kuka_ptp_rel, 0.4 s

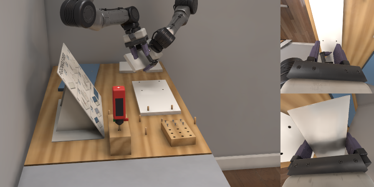R joints 4 16 -107 93 -47 -86 22, 90 8 926, 71 11 -69, 70 -1 72, 93. L joints -8 41 -79 126 18 -80 16, -1 116 993, -30 -12 -95, 84 43 -32, 42. Torso joints 742. Base. Camera -1131 1452 1477, 61 -71 -36, -76 -65 -1

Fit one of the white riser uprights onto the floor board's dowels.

R: PTP_REL {A1 -2.24, A2 -4.30, A3 -7.84, A4 -4.35, A5 -16.07, A6 -6.74, A7 -5.13}
R: GRIP(82.7)
L: PTP_REL {A1 9.87, A2 -2.06, A3 3.61, A4 4.09, A5 17.61, A6 -9.47, A7 -8.10}
